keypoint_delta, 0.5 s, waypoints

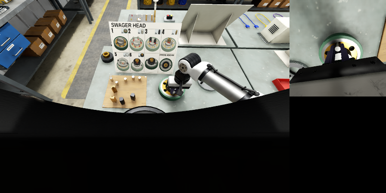R 175 504 288, 0 100 0, -100 0 3, 18. Base. Head 0 63. Camera 556, 0 89 45, 100 0 0

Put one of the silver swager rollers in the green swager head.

R500508500495499501504499500 B500500500
